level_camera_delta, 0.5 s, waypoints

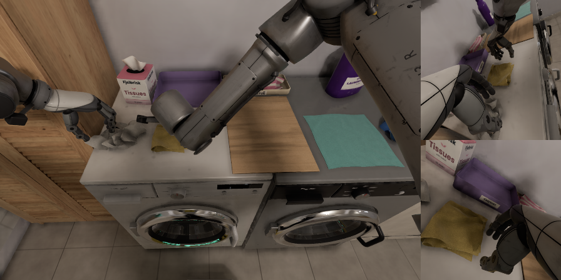R -75 498 446, 0 100 0, 20 0 98, 44, tips 14 21 134, 25 81 135, 6 82 135, -11 81 132. L -312 414 388, 0 100 0, -79 0 -62, 49, tips 13 -19 134, 25 -83 136, 7 -83 135, -11 -84 131. Base. Head 0 49. Camera 552, 0 75 66, 100 0 0

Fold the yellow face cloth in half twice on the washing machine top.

R496514492500542500486t501506500i500491500m500491500r500491499 L500500500500500500501t500500500i500500500m500501500r500500500 B500500500
